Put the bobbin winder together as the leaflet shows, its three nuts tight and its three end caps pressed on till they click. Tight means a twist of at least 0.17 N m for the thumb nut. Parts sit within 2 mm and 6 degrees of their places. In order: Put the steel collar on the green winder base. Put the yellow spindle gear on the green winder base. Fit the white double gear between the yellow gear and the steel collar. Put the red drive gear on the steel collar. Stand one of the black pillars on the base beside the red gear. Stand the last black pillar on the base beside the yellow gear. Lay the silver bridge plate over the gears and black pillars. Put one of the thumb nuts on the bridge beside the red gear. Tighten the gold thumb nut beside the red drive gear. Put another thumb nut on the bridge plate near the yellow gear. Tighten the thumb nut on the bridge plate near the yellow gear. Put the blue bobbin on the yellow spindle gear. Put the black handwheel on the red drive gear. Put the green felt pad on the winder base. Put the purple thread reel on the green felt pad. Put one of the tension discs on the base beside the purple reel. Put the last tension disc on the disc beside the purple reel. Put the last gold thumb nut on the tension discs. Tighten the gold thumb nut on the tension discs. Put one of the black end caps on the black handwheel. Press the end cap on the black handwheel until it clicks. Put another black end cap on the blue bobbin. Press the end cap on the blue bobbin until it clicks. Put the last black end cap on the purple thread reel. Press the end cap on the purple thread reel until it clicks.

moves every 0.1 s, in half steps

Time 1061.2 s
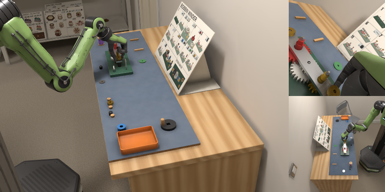C534 R460675602500600499583501556013t516527625i515565626m507545569r490541563e402666540

Rt495498499i504502499
Rt488501500i511499500
Rt485505500i514495500
Rt489508500i511493500
Rt497508500i504492499
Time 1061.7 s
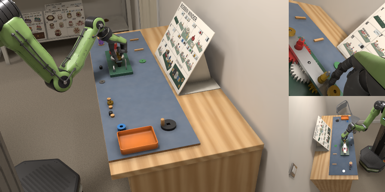C534 R460675602500600499583501556009t501530624i530562626m507545569r490541562e402666540

Rt504510499i497491498
Rt508510499i494490497
Rt508506500i494492498
Rt508505500
Rt509505499i495493497
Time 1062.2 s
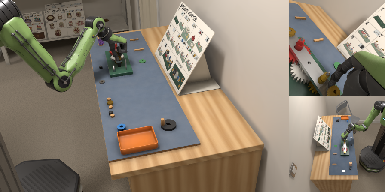C534 R460675602500600499583501556003t503534624i527559626m507545569r490541562e402666540

Rt510506499i495493497
Rt511506498i494492497
Rt511507498i494492497
Rt510508497i494491497
Rt509509497i495491497
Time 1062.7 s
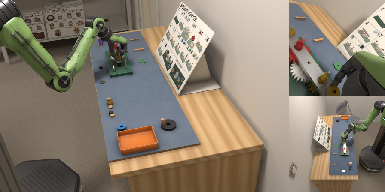C534 R460675602500600499583501556009t512530625i519562626m507545569r490541562e402666540

hold
Rt503499500i498500500
Rt502497500i499503500
Rt502495500i499504500
Rt498497499i502503499
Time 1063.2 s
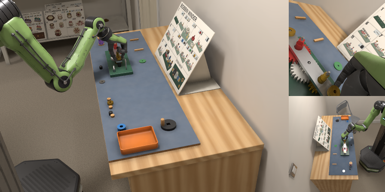C534 R460675602500600499583501556014t517527624i515565626m507545569r490541562e402666540

Rt490499500i508501500
Rt485504500i513496500
Rt486507500i513493500
Rt493508499i507493499
Rt501509500i499492499
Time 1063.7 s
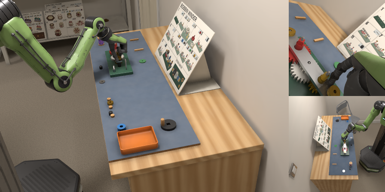C534 R460675602500600499583501556007t500531624i530560625m507545569r490541563e402666540

Rt507510499i495490498
Rt508510499i494490497
Rt508505500i496493498
Rt508504499i495494497
Rt509504499i495494497
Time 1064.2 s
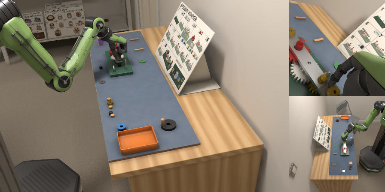C534 R460675602500600499583501556002t504535624i527558626m507545569r490541562e402666540

Rt510505498i494494497
Rt510506498i494493497
Rt511507498i494492497
Rt510508497i495491497
R500500500t509509497
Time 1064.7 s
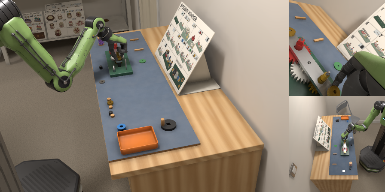C534 R460675602500600499583501556009t512530624i518562626m507545569r490541562e402666540

hold
Rt503498500i498502500
Rt502496500i498505500
Rt500496500i499505500
Rt494498500i506502500
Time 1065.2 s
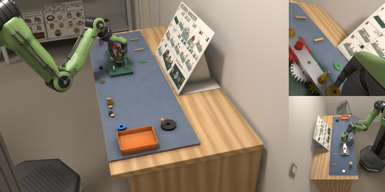C534 R460675602500600499583501556015t516526624i515566625m507545569r490541562e402666540

Rt487502500i512498500
Rt485506500i514494500
Rt490508500i509493500
Rt498509500i502492499
Rt505510499i496490498
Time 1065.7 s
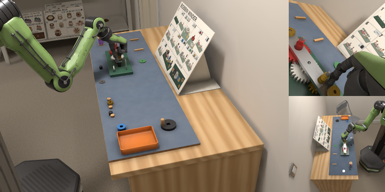C534 R460675602500600499583501556004t500533624i530559626m507545569r490541562e402666540

Rt508510499i494490497
Rt508505500i495493498
R499500498t509505499
Ri495494497
Rt510505498i495493497
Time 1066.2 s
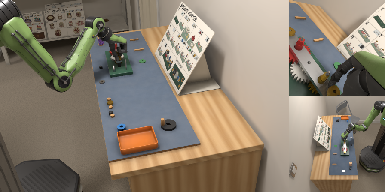C534 R460675602500600499583501556003t505534624i527559626m507545569r490541563e402666540

Rt510506498i494493497
Rt511507498i494492497
Rt511508498i494492497
Rt510509497i495491497
R500500500
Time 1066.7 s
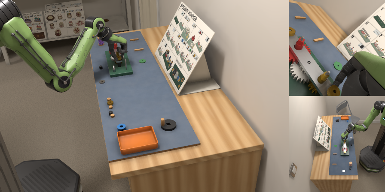C534 R460675602500600499583501556010t513529625i517563626m507545569r490541562e402666540

Rt504499500i498501500
Rt503496500i499504500
R499500503t502496500
Rt497497499i504503499
Rt489501500i510500500
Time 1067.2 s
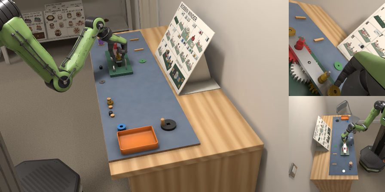C534 R460675602500600499583501556016t516525624i516566625m507545569r490541562e402666540

Rt485505500i514496500
Rt487507500i512493500
Rt495508499i505492499
Rt503509499i498491498
Rt507510499i494490498
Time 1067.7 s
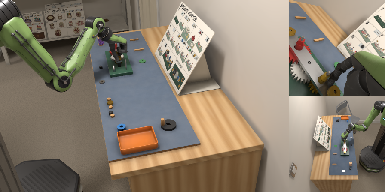C534 R460675602500600499583501556003t502534624i530558625m507545569r490541562e402666540

R499500498t509507500
Ri495493498
Rt509505499i495493497
Rt509506499i494493497
Rt510506498i494493497
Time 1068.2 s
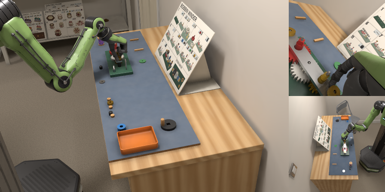C534 R460675602500600499583501556005t506533625i526560626m507545569r490541562e402666540

Rt510507498i494492497
Rt510508497i494491496
Rt509509497i494490496
R500500500t508509497i497490497
Rt503499500i498500500
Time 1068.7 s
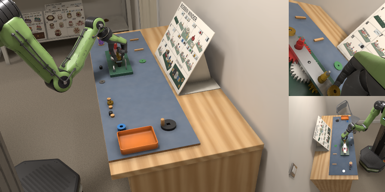C534 R460675602500600499583501556009t516530624i516563625m507545569r490541562e402666540

Rt502497500i500502500
Rt501495500i499504500
Rt499496500i501503500
Rt492499500i507501500
Rt486503500i513497500
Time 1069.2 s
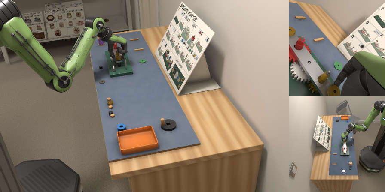C534 R460675602500600499583501556016t514525625i518567626m507545569r490541562e402666540

Rt485507500i514494500
Rt491508499i508493499
Rt499509499i500492498
Rt506510499i495490498
Rt508510499i494490498
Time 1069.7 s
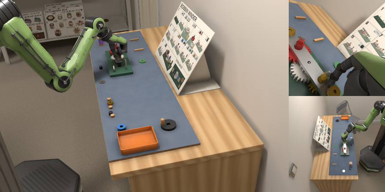C534 R460675602500600499583501556001t502536624i529558625m507545569r490541563e402666540

Rt508505500i495493498
Rt508504500
Rt509504499i495494497
Rt510505498i494494497
Rt511505498i494493497
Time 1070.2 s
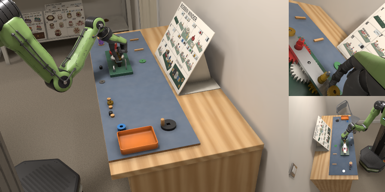C534 R460675602500600499583501556005t506533624i525560625m507545569r490541563e402666540

Rt511507498i494493497
Rt510508497i494492497
Rt510509497
hold
Rt503499500i499502500
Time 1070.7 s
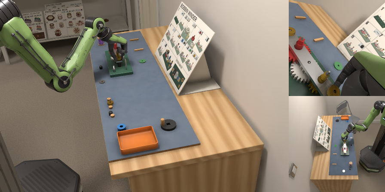C534 R460675602500600499583501556010t515529624i516562625m507545569r490541562e402666540

Rt502496500i499505500
Rt500496500
Rt495497500i505502500
Rt488501500i511498500
Rt485506500i514495500
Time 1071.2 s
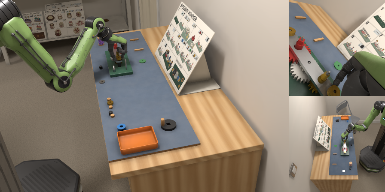C534 R460675602500600499583501556016t511525624i521566625m507545569r490541562e402666540

Rt488508500i510493500
Rt496508499i503493499
Rt504509499i497491498
Rt508510499i494490498
Rt508506500i495492498
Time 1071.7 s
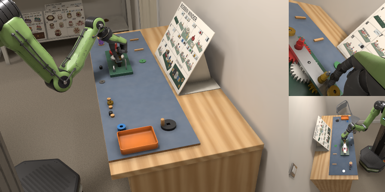C534 R460675602500600499583501556001t503535624i528558625m507545569r490541562e402666540

Rt508505500
Rt509505499i496493497
Rt510505498i495493497
Rt510505498i493494497
Rt511506498i493493497
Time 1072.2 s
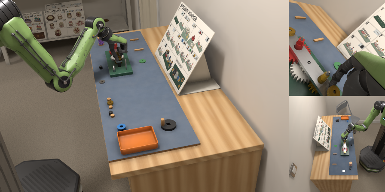C534 R460675602500600499583501556006t506532624i524560626m507545569r490541563e402666540

Rt511508498i494492497
Rt510509497i495491497
Rt509510497
Rt505500500i498500500
Rt503497500i500503500
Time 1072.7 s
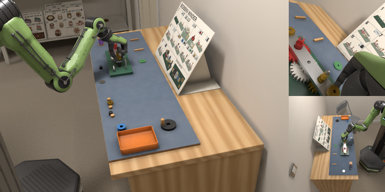C534 R460675602500600499583501556010t515529624i515563626m507545569r490541563e402666540

Rt502496500i499504500
Rt498497500i502503500
Rt491500500i509500500
Rt486504500i514496500
Rt486507500i513493500
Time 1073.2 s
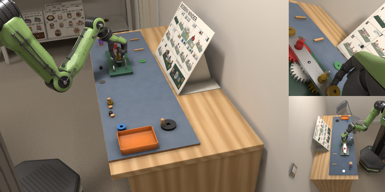C534 R460675602500600499583501556014t508526625i524565626m507545569r490541563e402666540

Rt493508499i506493499
Rt501509499i499492498
Rt507510499i495490497
Rt508509499i494490497
Rt508505500i495492498
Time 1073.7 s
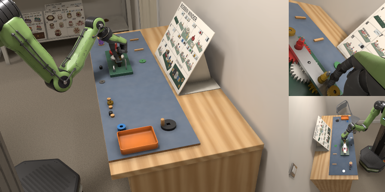C534 R460675602500600499583501556001t502536624i529558625m507545569r490541562e402666540

Rt509505500i495493498
Rt509504499i494493497
Rt510505498i493493496
Rt510506498i493492497
Rt510507498i494492497
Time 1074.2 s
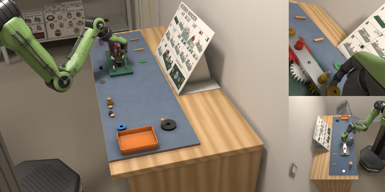C534 R460675602500600499583501556007t508531624i522562626m507545569r490541562e402666540

Rt510509497i495491497
hold
Rt507510497
Rt503498500i499502500
Rt502495500i499505500
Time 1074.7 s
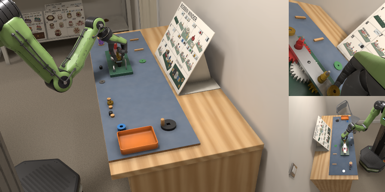C534 R460675602500600499583501556010t516529624i515563625m507545569r490541563e402666540

Rt499495500i500504500
Rt493498500i506502500
Rt487502500i512498500
Rt485506500i514494500
Rt490508500i509493500
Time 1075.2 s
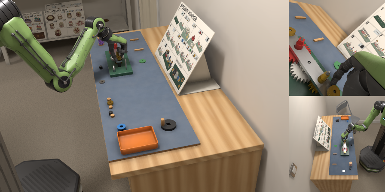C534 R460675602500600499583501556013t504527625i527564626m507545569r490541562e402666540

Rt498509499i502492499
Rt505510499i496490498
Rt508510499i494490497
Rt508505500i495493498
hold
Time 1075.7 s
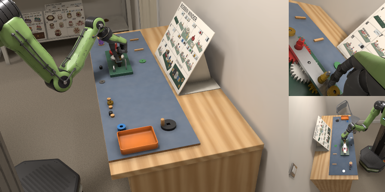C534 R460675602500600499583501556001t503535624i528558625m507545569r490541562e402666540

Rt508505499i495494497
Rt509505498i494493497
Rt510505498i493493497
Rt511506498i494493497
Rt511508497i495492497
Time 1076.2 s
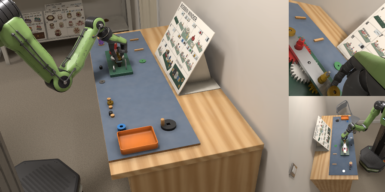C534 R460675602500600499583501556008t509531625i520561626m507545569r490541562e402666540

Ri496491497
Rt508510497
Rt503499500i498501500
Rt502496500i499504500
Rt501496500i499504500
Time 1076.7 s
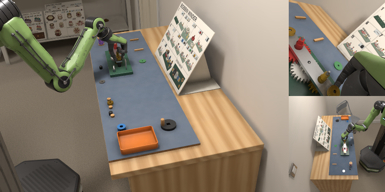C534 R460675602500600499583501556012t516527624i515564626m507545569r490541563e402666540

Rt496497500i503503500
Rt490501500i510500500
Rt485505500i514496500
Rt487507500i513493500
Rt494508499i505492499
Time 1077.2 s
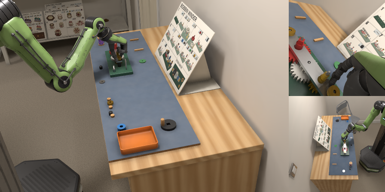C534 R460675602500600499583501556010t502529625i529563626m507545569r490541562e402666540

Rt503509499i498491498
Rt508510499i494490497
Rt509506500
Ri495493498
Rt508505499i495493498
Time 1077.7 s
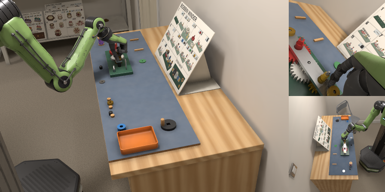C534 R460675602500600499583501556002t504535624i528558625m507545569r490541563e402666540

Rt509505498i494493497
Rt510505498i494493497
Rt511506498i494493497
Rt511508498i494492497
Rt511509498i495491497
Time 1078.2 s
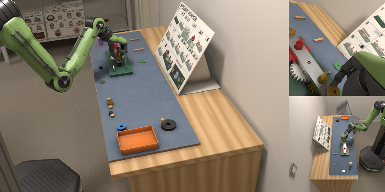C534 R460675602500600499583501556009t510530624i520562626m507545569r490541562e402666540

hold
R498500501t505500500i497500500
Rt504497500i499503500
Rt503496499i499504499
Rt499497499i501503499
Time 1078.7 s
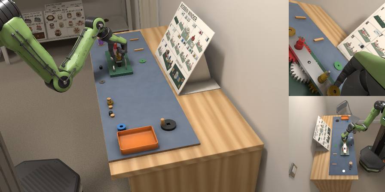C534 R460675602500600499583501556014t517527625i515566626m507545569r490541562e402666540

Rt492499500i507501500
Rt486503500i512497500
Rt486507500i514493500
Rt491508500i508493500
R500500500t500509500i501492499
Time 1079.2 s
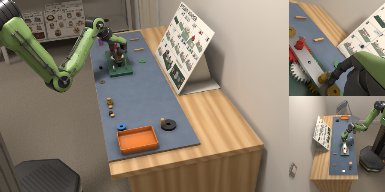C534 R460675602500600499583501556007t501531624i530561625m507545569r490541563e402666540

Rt506510499i495490498
Rt508510499i494490497
Rt509505500i495492498
Rt509505499i495493497
Rt510505499i495493497
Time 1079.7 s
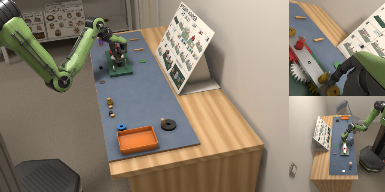C534 R460675602500600499583501556003t504534625i528559626m507545569r490541563e402666540

Rt510505498i494493497
Rt510506498i493492497
Rt510507498i493492497
Rt510509497i495491496
Ri497491497
